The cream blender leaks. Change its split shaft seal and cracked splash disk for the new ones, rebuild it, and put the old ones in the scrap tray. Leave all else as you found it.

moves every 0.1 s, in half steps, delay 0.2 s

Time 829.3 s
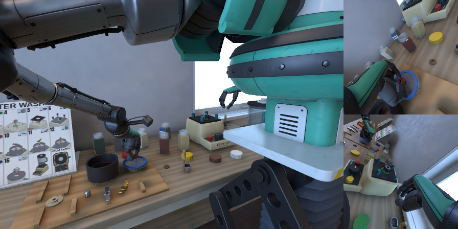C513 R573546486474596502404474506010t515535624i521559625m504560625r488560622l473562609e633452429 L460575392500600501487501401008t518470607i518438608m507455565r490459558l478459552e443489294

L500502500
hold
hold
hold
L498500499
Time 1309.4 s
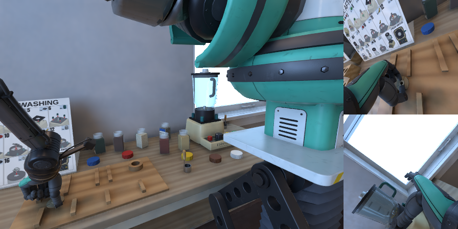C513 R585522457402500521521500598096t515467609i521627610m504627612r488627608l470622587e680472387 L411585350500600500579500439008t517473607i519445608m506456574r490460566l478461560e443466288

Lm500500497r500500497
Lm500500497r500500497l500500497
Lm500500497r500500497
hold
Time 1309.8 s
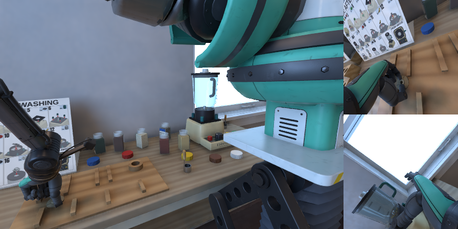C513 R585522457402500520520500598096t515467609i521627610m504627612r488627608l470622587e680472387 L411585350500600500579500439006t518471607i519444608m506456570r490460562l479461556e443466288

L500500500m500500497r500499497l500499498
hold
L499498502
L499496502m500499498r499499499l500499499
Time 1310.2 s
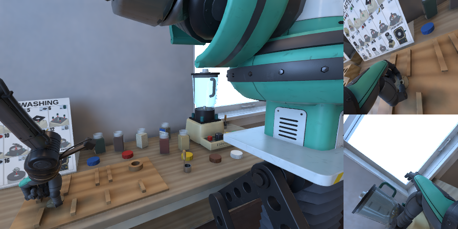C513 R585522457402500520520500598096t515467609i521627610m504627612r488627608l470622587e680472387 L412585350500600500579500439006t518471607i519444608m506456566r490459559l479460553e443466288

L500492500
L500488500
L500486500
L499488502
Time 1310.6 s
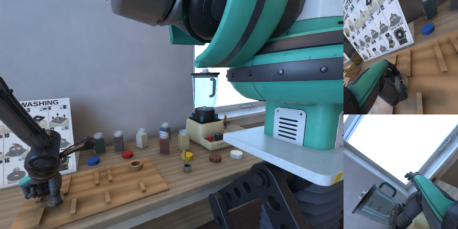C513 R585522457402500520520500598096t515467609i521627610m504627612r488627608l470622587e680472387 L411583350500600500579500439006t518471607i519444608m506455564r490458558l478459552e443465288

L499490502
hold
hold
hold
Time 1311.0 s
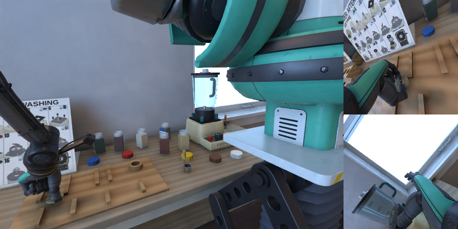C513 R585522457402500521521500598096t515467609i521627610m504627612r488627608l470622587e680472387 L411581350500600500579500439006t518471607i519444608m506455564r490458558l478459552e443464288

L499496497
L495492497
L489486495500498500500
L483484493500496500500
L478488490500490500500
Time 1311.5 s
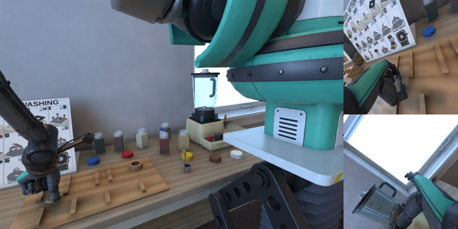C513 R585522457402500521521500598096t515467609i521627610m504627612r488627608l470622587e680472387 L410580350500600500580500439006t518471607i519444608m506455564r490458558l478459552e444463287

L473494486500486500500t499498499
L470498484500484500500
L468498483500484500500
L466498482499484502500
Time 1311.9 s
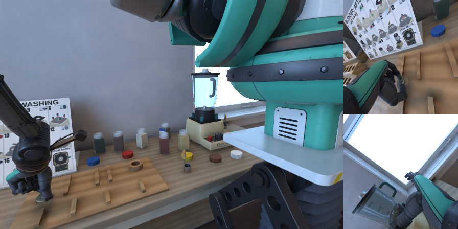C513 R585522457402500520520500598096t515467609i521627610m504627612r488627608l470622587e680472387 L404578347500600500585500447006t518471607i519444608m506455564r490458558l478459552e444462287

L466498482499486502500
L466498482500486500500
L469498481500486500500
L468498480500484500500
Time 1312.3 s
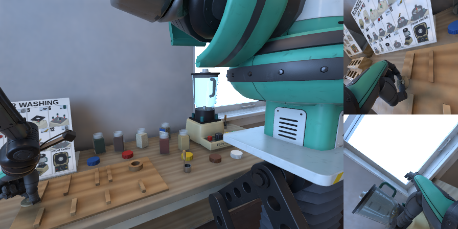C513 R585522457402500520520500598096t515467609i521627610m504627612r488627608l470622587e680472387 L398578343500600500590500457006t518471607i519444608m506455564r490458558l478459552e444462287

L469500481500484500500
L468500483500486500500
L468500483500486500500
L465498483499486502500
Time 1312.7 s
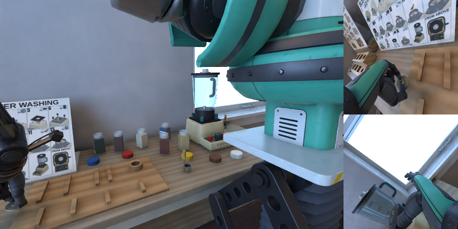C513 R585522457402500520520500598096t515467609i521627610m504627612r488627608l470622587e680472387 L392578340500600500594500465006t518471607i519444608m506455564r490458558l478459552e443462288

L465498483499484502500
L465498483500484500500
L466500482500484500500
L465500483500486500500
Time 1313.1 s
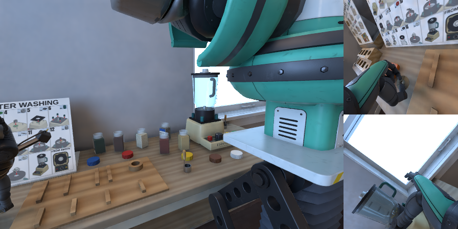C513 R585522457402500520520500598096t515467609i521627610m504627612r488627608l470622587e680472387 L385578336500600500597500475006t518471607i519444608m506455564r490458558l478459552e443464289

L465500483500488500500
L465498483500488500500
L467498485499488502500
L467498485499488502500
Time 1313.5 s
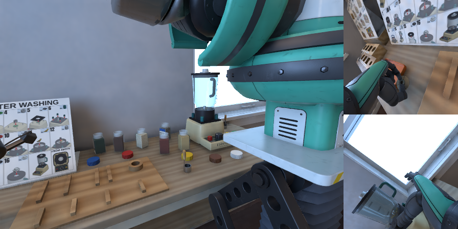C513 R585522457402500520520500598096t515467609i521627610m504627612r488627608l470622587e680472387 L377578332500600500599500486006t518471607i519444608m506455564r490458558l478459552e442465290

L465500483500488500500
L464500482500488500500
L465500483500488500500
L466500482500486500500
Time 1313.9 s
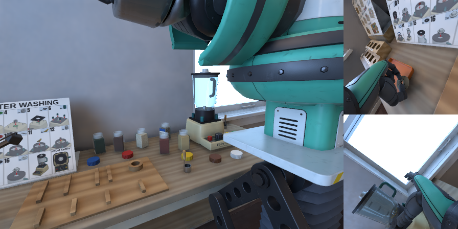C513 R585522457402500520520500598096t515467609i521627610m504627612r488627608l470622587e680472387 L371578329500600500600500493006t518471607i519444608m506455564r490458558l478459552e441468291

L466498482499486502500
L468502483499488502500
L470508487500490500500
L478516490500490500500
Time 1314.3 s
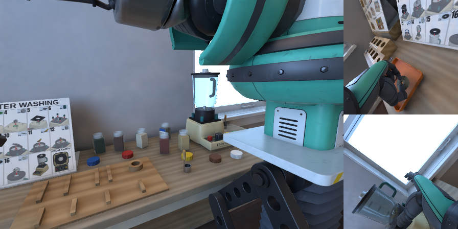C513 R585522457402500520520500598096t515467609i521627610m504627612r488627608l470622587e680472387 L364578326500600500600500502006t518471607i519444608m506455564r490458558l478459552e441471293

L487522494
L492518497499496502500
L496512499
L499504502500498500500
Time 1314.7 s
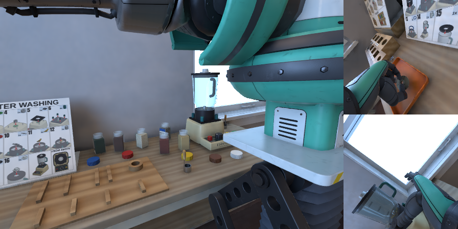C513 R585522457402500520520500598096t515467609i521627610m504627612r488627608l470622587e680472387 L361582324500600500600500507006t518471607i519444608m506455564r490458558l478459552e440476294

hold
hold
hold
hold
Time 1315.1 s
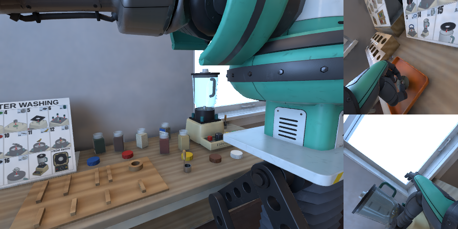C513 R585522457402500521521500598096t515467609i521627610m504627612r488627608l470622587e680472387 L361583324500600500600500508006t518471607i519444608m506455564r490458558l478459552e440477295

L498502499
L501504498
L501506498
L500506500
hold
L502504501
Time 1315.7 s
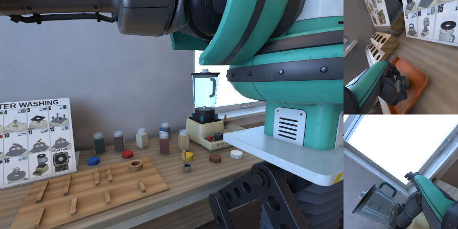C513 R585522457402500520520500598096t515467609i521627610m504627612r488627608l470622587e680472387 L361584324500600500600500508006t518471607i519444608m506455564r490458558l478459552e440478295

L502504501
hold
L500502500t498498498
L499502502
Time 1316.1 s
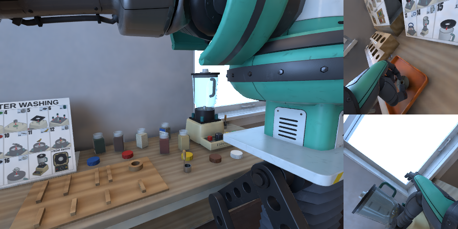C513 R585522457402500520520500598096t515467609i521627610m504627612r488627608l470622587e680472387 L361585324500600500600500508006t518471607i519444608m506455564r490458558l478459552e440479295

hold
L500502500
hold
L500502500
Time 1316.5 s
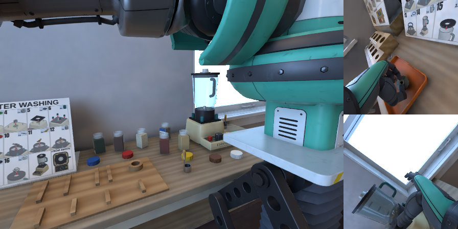C513 R585522457402500520520500598096t515467609i521627610m504627612r488627608l470622587e680472387 L361585324500600500600500508006t516471607i519444608m506455564r490458558l478459552e440479295

L498502499
L500504500
hold
L500500500
hold
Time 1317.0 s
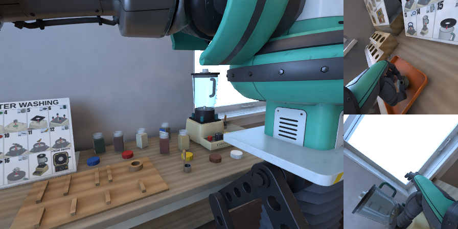C513 R585522457402500521521500598096t515467609i521627610m504627612r488627608l470622587e680472387 L361585324500600500600500508006t516471607i519444608m506455564r490458558l478459552e440480295

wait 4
Lt500499499i500503499
Lt500499500i500501500
Lt500501500i500499500
Lt500502500i500498500
Lt500503500i500497500
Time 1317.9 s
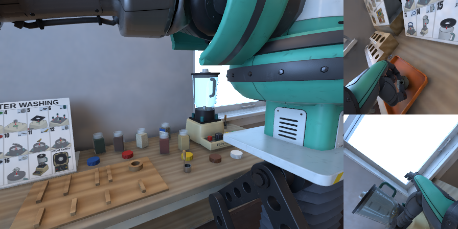C513 R585522457402500520520500598096t515467609i521627610m504627612r488627608l470622587e680472387 L361585324500600500600500508006t516471607i519443608m506455564r490458558l478459552e440480295

Lt500504500i500494500m500500502r500500501l500500501
Lt500504500i499491500m500501505r500501504l500500503
Lt501502500m500500506l500501503
Lt501499500m500500506r500500504l500500503
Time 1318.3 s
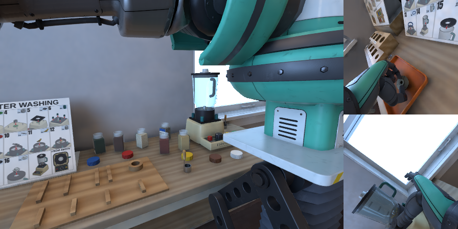C513 R585522457402500520520500598096t515467609i521627610m504627612r488627608l470622587e680472387 L361585324500600500600500508014t516475607i518437608m506456566r490459559l478459554e440480295

Lt501498500m500501505r500499503l500500502
Lr500500502
Lr500500502l500500502
L500498500
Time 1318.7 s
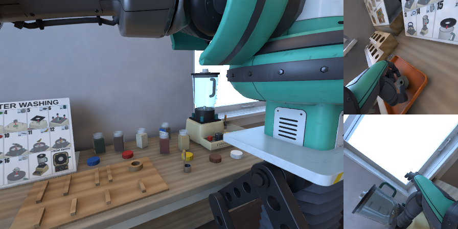C513 R585522457402500521521500598096t515467609i521627610m504627612r488627608l470622587e680472387 L361585324500600500600500508014t517474607i518433608m506457574r490459564l478460557e440480295

L500494500
L500490500r500501501l501501501
L500484500
L500478500
L500470500
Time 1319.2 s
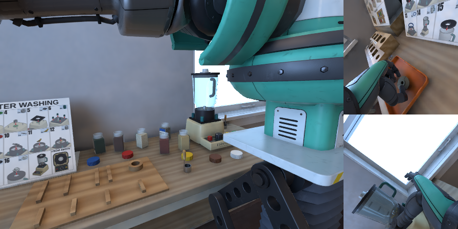C513 R585522457402500521521500598096t515467609i521627610m504627612r488627608l470622587e680472387 L361584324500600500600500508014t517474607i518433608m506457574r490460566l478460559e440478295

L500470500
L502482501
hold
hold
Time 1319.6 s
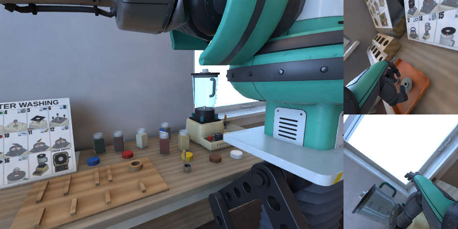C513 R585522457402500521521500598096t515467609i521627610m504627612r488627608l470622587e680472387 L361579324500600500600500508014t517474607i518433608m506457574r490460566l479460559e440474294

L500500500
Li499499500
L503494499t500506500i499494499
L506488499t499512502i498488501
L514474497t497515509i498485509
L524460500t498514514i499483517
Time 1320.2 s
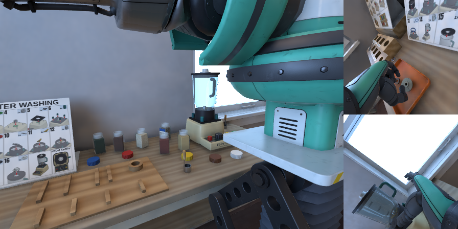C513 R585522457402500520520500598096t515467609i521627610m504627612r488627608l470622587e680472387 L361578324500600500600500508020t517478607i517429608m506457574r490460566l479460559e440473293

L538452502500504500500t500514514i500486514
L549452502500508500500t500510508
L557452503501512498500t501506503i500498501
L561454503501514498500
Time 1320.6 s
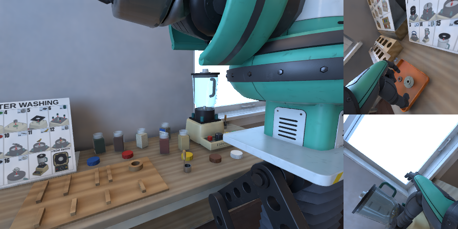C513 R585522457402500521521500598096t515467609i521627610m504627612r488627608l470622587e680472387 L367570325500600500600500506050t515497623i515407625m506457574r490460566l479460559e443462290

L563456504501514498500t500501500
L565458504501514498500
L565458504501514498500
L567458505499514497500
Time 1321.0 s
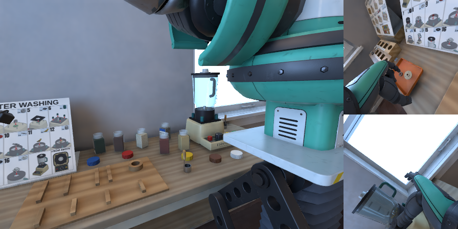C513 R585522457402500521521500598096t515467609i521627610m504627612r488627608l470622587e680472387 L379561325499600500600501497054t516501625i515406625m506457574r490460566l479460559e448449285

L564456505498514499500
L563456504500514500500
L558458504501512498500
L552464502501510498500
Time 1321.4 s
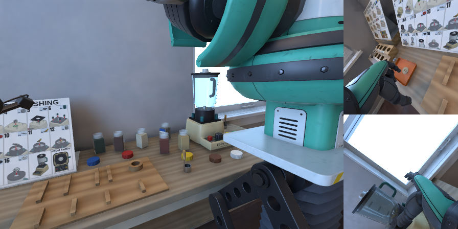C513 R585522457402500521521500598096t515467609i521627610m504627612r488627608l470622587e680472387 L392552326499600500599501487054t515501624i515406625m506457574r490460566l479460559e456439281

L539472503499508497500
L525482503499506497500
L513490502
L503496499500502500500
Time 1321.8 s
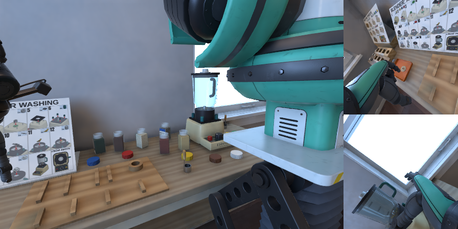C513 R585522457402500521521500598096t515467609i521627610m504627612r488627608l470622587e680472387 L402545327500600500598500481054t515501624i515406625m506457574r490460566l479460559e462433279

L500500500
hold
hold
hold
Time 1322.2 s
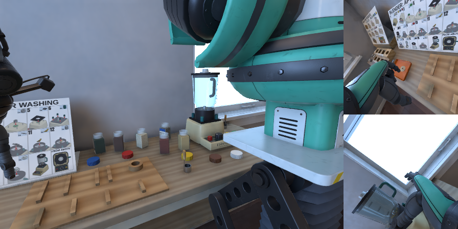C513 R585522457402500520520500598096t515467609i521627610m504627612r488627608l470622587e680472387 L403545327500600500598500480054t515501624i515406625m506457574r490460566l479460559e463432279

hold
hold
hold
hold
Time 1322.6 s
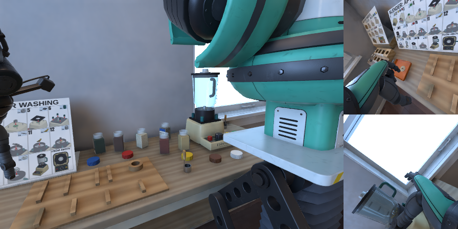C513 R585522457402500521521500598096t515467609i521627610m504627612r488627608l470622587e680472387 L403545327500600500598500480054t515501624i515406625m506457574r490460566l479460559e463432279

hold
hold
hold
hold
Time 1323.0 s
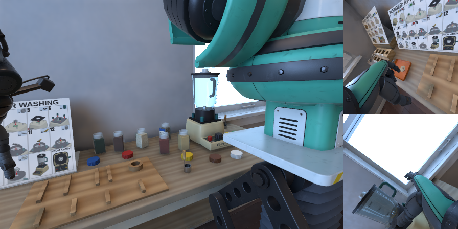C513 R585522457402500521521500598096t515467609i521627610m504627612r488627608l470622587e680472387 L403545327500600500598500480054t515501624i515406625m506457574r490460566l479460559e463432279

done
